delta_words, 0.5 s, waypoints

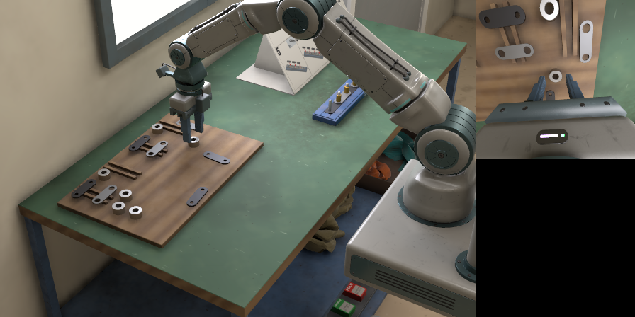R -130 1009 1539, 0 100 -1, 54 0 84, 41. Base. Camera 1058, -1 58 82, 100 2 0

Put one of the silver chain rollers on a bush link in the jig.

R down 20 tipaway 0 B500500500
